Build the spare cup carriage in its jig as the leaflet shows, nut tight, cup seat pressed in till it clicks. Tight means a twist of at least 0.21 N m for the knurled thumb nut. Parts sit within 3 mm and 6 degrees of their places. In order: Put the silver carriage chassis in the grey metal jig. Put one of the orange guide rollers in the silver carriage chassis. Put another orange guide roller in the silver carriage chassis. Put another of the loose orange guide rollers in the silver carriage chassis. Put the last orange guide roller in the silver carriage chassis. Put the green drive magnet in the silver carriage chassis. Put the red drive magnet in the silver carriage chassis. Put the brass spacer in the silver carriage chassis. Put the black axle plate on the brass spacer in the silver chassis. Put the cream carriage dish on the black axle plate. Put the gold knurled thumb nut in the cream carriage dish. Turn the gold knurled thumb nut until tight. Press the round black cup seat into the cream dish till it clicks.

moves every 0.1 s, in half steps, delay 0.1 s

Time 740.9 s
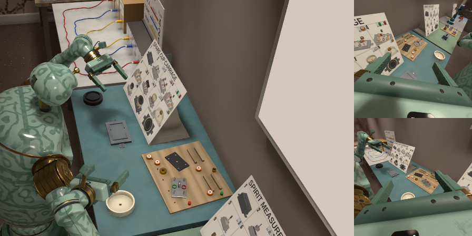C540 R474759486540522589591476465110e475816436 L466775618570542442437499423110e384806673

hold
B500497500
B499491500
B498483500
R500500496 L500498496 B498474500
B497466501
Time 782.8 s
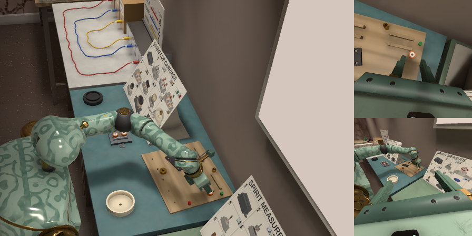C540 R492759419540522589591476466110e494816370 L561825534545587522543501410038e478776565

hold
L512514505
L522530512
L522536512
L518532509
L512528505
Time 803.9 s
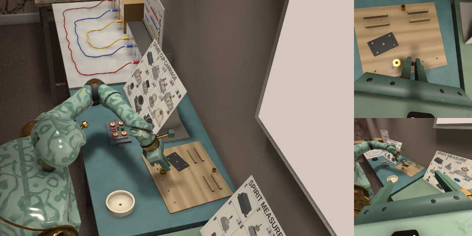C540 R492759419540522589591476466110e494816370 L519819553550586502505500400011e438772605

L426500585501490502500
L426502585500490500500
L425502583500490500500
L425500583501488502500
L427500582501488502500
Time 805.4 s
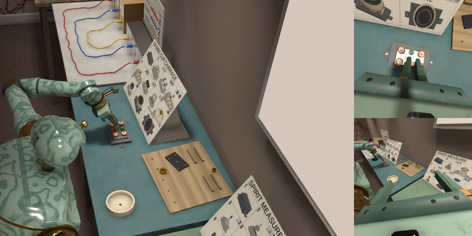C540 R492759419540522589591476466110e494816370 L464826614548587516531500405011e366779601

L498508501
hold
hold
L502508499
L502518499
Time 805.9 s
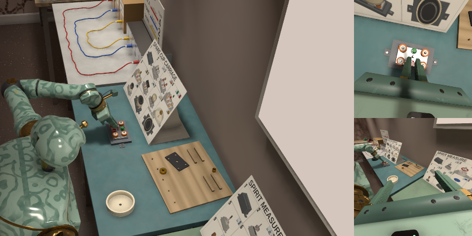C540 R492759419540522589591476466110e494816370 L464828614547587516531500405011e366779601

L499522498
L499518498
hold
hold
hold
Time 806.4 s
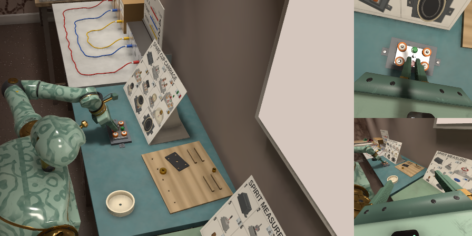C540 R492759420540522589591476466110e494816370 L464832614547587516531501405011e366779601

L500500500499500498515
L500500500499500498506
hold
hold
L499494498
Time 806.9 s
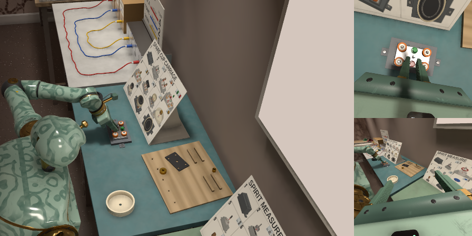C540 R492759419540522589591476466110e494816370 L464833614548586516531500405017e366779601

L499476498
L502454499
L507430496
L519420488501500502515
L548446471500500500500
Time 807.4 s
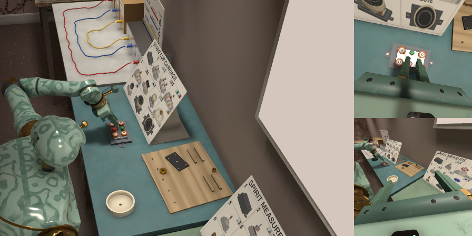C540 R492759419540522589591476466110e494816370 L466818613548586516531500405019e368778602

L578478454
L590500448501500497500
L591508445
L591510445500500496500
L591510445500498496500
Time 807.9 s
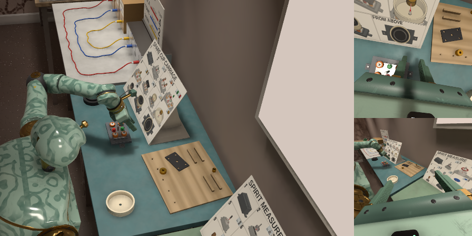C540 R492759419540522589591476466110e494816370 L490817599549586516531500405032e394775611

L592510447500498496500e609492507
L593508448e607490499
L594508450503500496500e605492491
L594510450502500495500
L594510455
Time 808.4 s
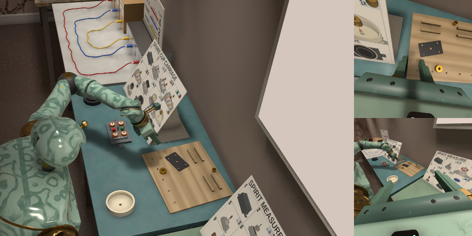C540 R492759419540522589591476466110e494816370 L516820585551584518532500405032e424774610

L597510457500500496500
L595510458
L597508457
L596508460502500495500
L598508459
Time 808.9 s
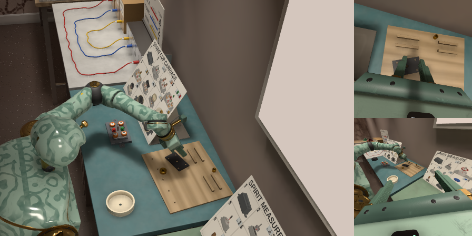C540 R492759419540522589591476465110e494816370 L543822574553583518533500405032e451776598

L595508461
L589508464500498496500
L569506472
L545504482503500496500
L523500493
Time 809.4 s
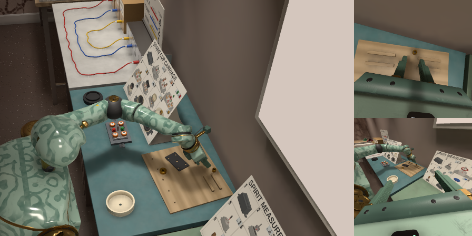C540 R492759419540522589591476465110e494816370 L564824565555582519534500406032e467778582

hold
hold
L499500503
L501502502
L512514505
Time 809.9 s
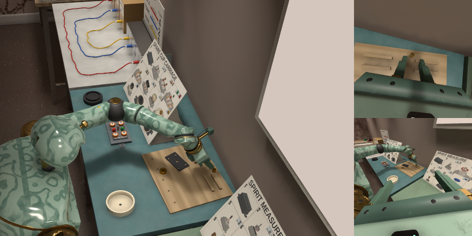C540 R492759419540522589591476466110e494816370 L565824565555581520533500406032e468779581

L524526508
L527532509
L522530509
L516528505
L511522504
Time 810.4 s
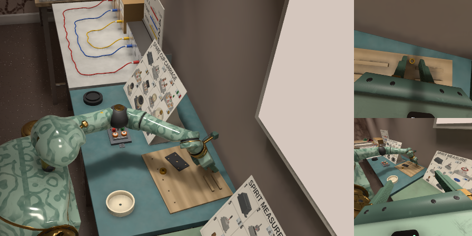C540 R492759419540522589591476466110e494816370 L571833567555581520533501406032e472784576

L503514501
hold
hold
L500498500500500500468
L500498500
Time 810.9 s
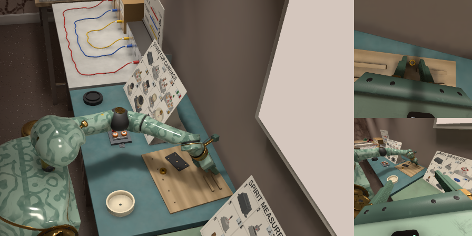C540 R492759419540522589591476466110e494816370 L572835567555581520533501406026e472785575

hold
hold
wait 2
L500476500
L496450502
L481430507
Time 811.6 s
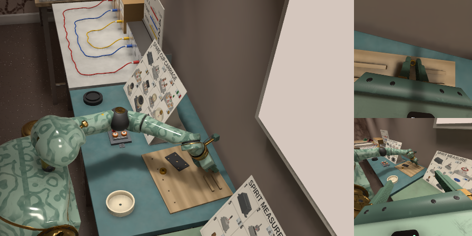C540 R492759419540522589591476466110e494816370 L572831567555581520533500406015e472782576

L463424515500498500500
L434448525500496500500
L410478535500494500500
L400496542498494501500
L396500544499494503500
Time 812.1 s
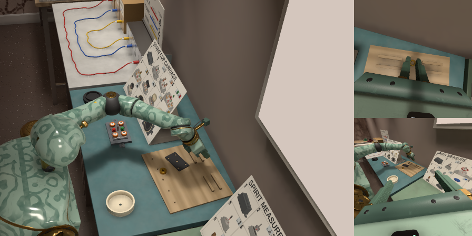C540 R492759419540522589591476466110e494816370 L556818574556580522537500407015e457775593

L397500541501494502500
L398500538501492502500
L399502540499492503500
L398502543499494503500
L399500544501494502500
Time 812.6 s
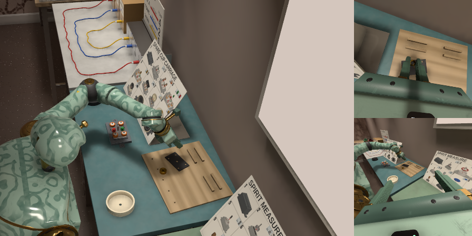C540 R492759419540522589591476466110e494816370 L528818585554581525542500409015e433774607

L402500545501492502500
L401500548501492502500
L402500550500492500500
L401502552500492500500
L404502553499494503500
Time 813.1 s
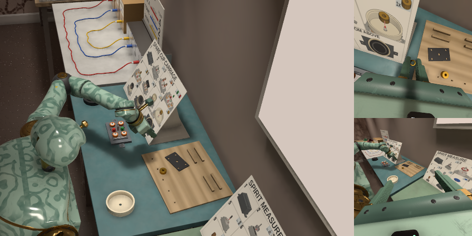C540 R492759419540522589591476466110e494816370 L501818598552580529548500412015e404776612

L404500553499494503500
L405500552501494502500
L409500551501494502500e398508471
L414502548501494502500e405514467
L439510535500494500500
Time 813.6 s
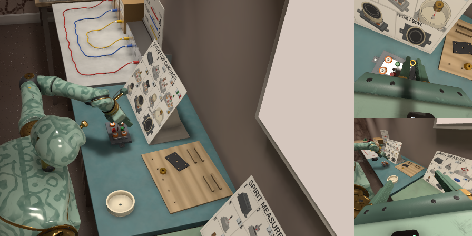C540 R492759419540522589591476466110e494816370 L475819612550581531553500415015e374778605

L465518520
L484516508
hold
hold
hold
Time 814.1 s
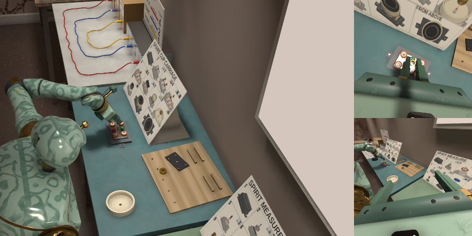C540 R492759419540522589591476466110e494815370 L468822616549581532555500416015e369778603

L498506501
L499512503
L499518503
L500522500
L499524498
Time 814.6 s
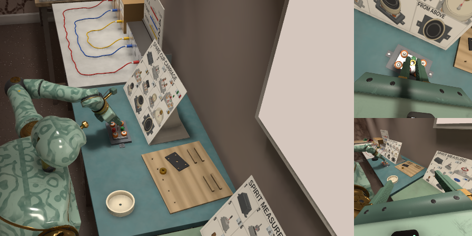C540 R492759419540522589591476466110e494815370 L468826616549581532555500416015e369778603

L499526498
L499528498
L500524500
L500512500
hold
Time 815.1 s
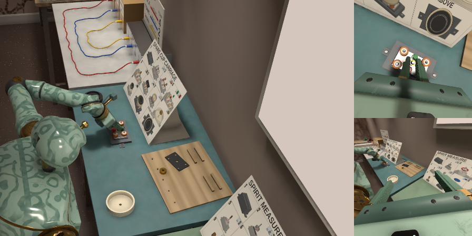C540 R492759419540522589591476466110e494815370 L468832616549581532555500416015e370778603

L499500498
hold
L500500500500500500514
L500498500500500500506
hold
hold
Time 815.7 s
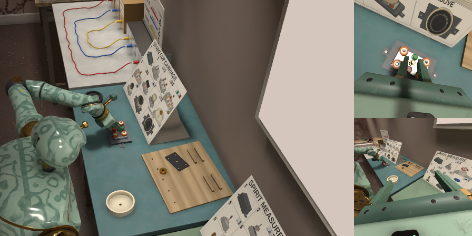C540 R492759419540522589591476466110e494815370 L468832616549581533555500416021e370778603

L500496500
L500480500
L499458498
L502434495
L510422488499500503540
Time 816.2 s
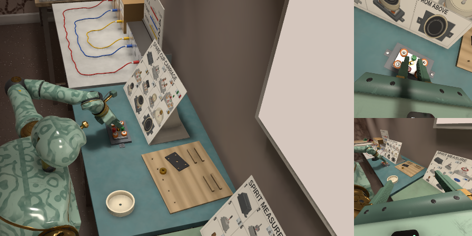C540 R492759419540522589591476466110e494815370 L468823616549581532555500416021e369778603

L531448464495498507540
L553482442491496513540
L563504430488496517540
L561516426487496518538e621486531
L561518426488496520500e622484519
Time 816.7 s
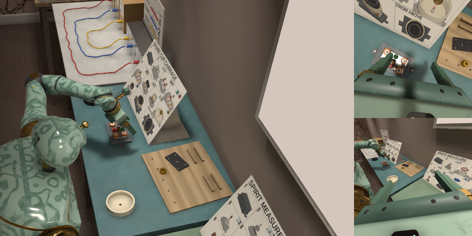C540 R492759419540522589591476466110e494815370 L482818600538589526557500418110e394775611

L563516430488496520500e623484507
L567520433485496519500e622494497
L575518440486496516500e619498487
L582518449487496518500
L585514459487496518500
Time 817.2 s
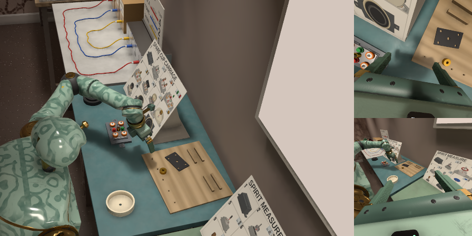C540 R492759419540522589591476466110e494815370 L502823583519597516561501421110e428773609

L587512469486496516500
L590512479485498514500
L588512487485498514500
L583510491487496513500
L564506494491498509500
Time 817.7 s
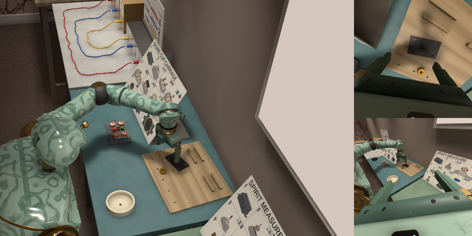C540 R492759419540522589591476465110e494815370 L527826577503600503564500423110e455773594

L542504499494498505500
L521502503
L506500504500500500500
hold
hold
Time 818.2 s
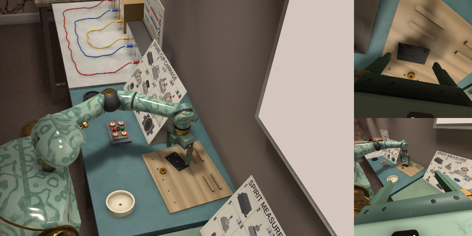C540 R492759419540522589591476466110e494815370 L532827577500600500564500423110e462773589

hold
hold
hold
L499500503
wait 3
L499514498
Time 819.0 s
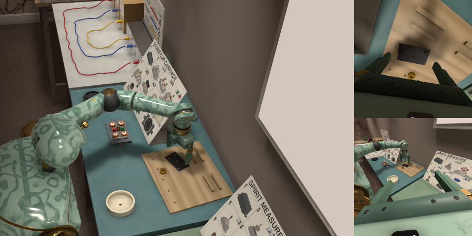C540 R492759419540522589591476466110e494815370 L533827577500600500564500423110e461773589

L499530498
L499534498
L500530500
L499526498
L499522498
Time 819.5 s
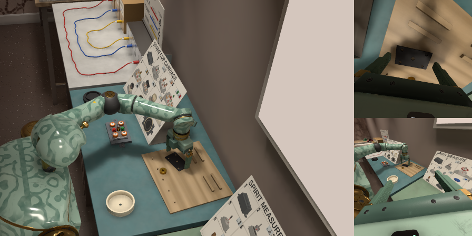C540 R492759419540522589591476466110e494815370 L533835577500600500564500423110e462778589

L500512500
hold
hold
L498498501500500500460
L498500501500500500460
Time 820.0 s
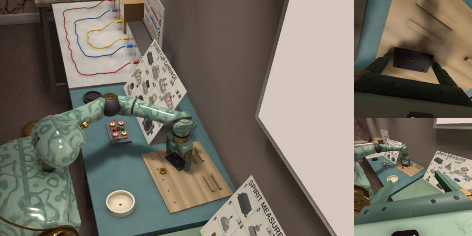C540 R492759419540522589591476466110e494815370 L533837577500600500564500423105e462779589

L500500500500500500460
L499500498500500500490
L499500498500500500490
L498500501500500500490
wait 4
L500478500
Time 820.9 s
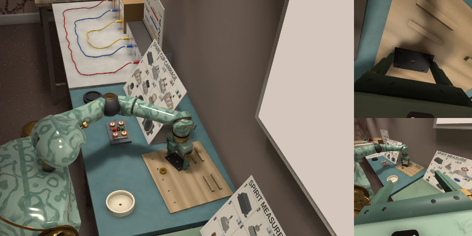C540 R492759419540522589591476466110e494816370 L533837577500600500564500423095e462779589

L497456499
L487432500
L471424501500502500500
L443444502500506500500
L415474505500510500500
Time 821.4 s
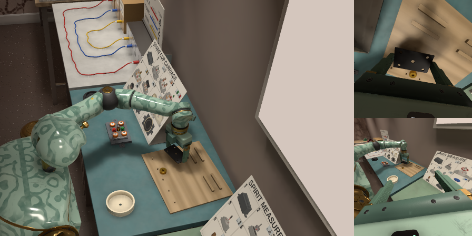C540 R492759419540522589591476466110e494816370 L528823577500600500563500423095e456770594

L402492510500514500500
L399500513499514503500
L403502520499512503500
L405502530499512503500
L406502541501514502500
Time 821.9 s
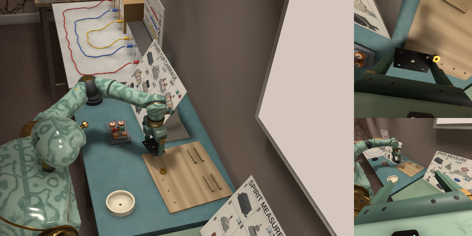C540 R492759419540522589591476466110e494816370 L502821581501600500554500416095e432771607

L411502550500514500500
L419502557498514501500
L421504565499514503500
L427504568501512502500
L430502569501512502500
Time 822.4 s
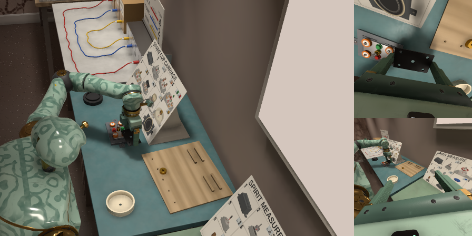C540 R492759419540522589591476466110e494816370 L479823596500600500542499409095e406773612

L432502568501512502500
L438502563501512502500
L452502551503510501500
L466502535502506499500
L484500517500502500500
